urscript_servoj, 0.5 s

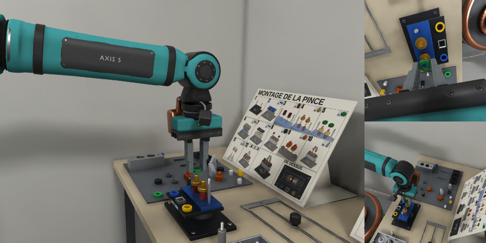R joints 10 -4 102 0 82 -91, 605 -99 122, 0 0 -100, -99 17 0, 24. Camera 221 -653 364, 52 83 -19, 85 -53 -1
servoj([0.1813, -0.0730, 1.7785, 0.0013, 1.4369, -1.5819])
rq_move(200)

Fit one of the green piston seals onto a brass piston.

servoj([0.1824, -0.0688, 1.8176, 0.0014, 1.3935, -1.5828])
rq_move(255)
